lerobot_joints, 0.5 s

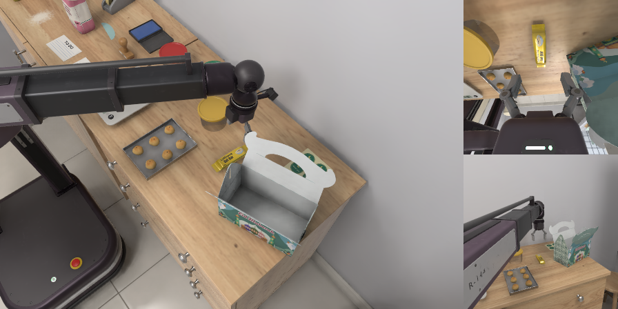R joints -56 161 166 -3 -96 -29, 492 650 955, -1 -12 -99, 100 -9 0, 62. Torso joints 649. Camera 909 264 1744, -40 35 -85, 65 76 1
{"j1.pos": -56.5, "j2.pos": 160.8, "j3.pos": 165.6, "j4.pos": -3.0, "j5.pos": -96.0, "j6.pos": -28.7, "grip.pos": 88, "t1.pos": 648.8}

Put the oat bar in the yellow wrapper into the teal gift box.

{"j1.pos": -56.5, "j2.pos": 161.2, "j3.pos": 166.1, "j4.pos": -3.2, "j5.pos": -96.3, "j6.pos": -28.7, "grip.pos": 88, "t1.pos": 607.1}
